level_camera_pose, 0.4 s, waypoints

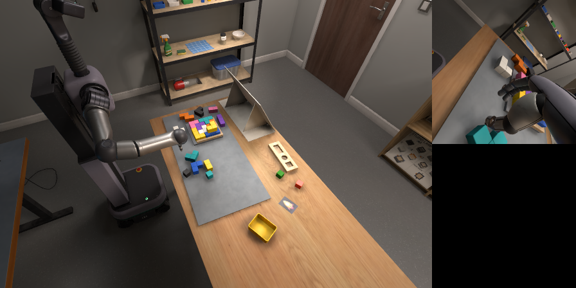R -198 909 770, 0 100 0, -11 0 99, 39, tips 13 13 105, 20 65 105, 6 65 105, -8 34 56. Base. Camera 1820, -1 76 65, 100 1 0
R451727443500600500489500599039t500500500i500500500m500500500r500500500 B500500500

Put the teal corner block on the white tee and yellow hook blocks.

R458730436500600500526500597039
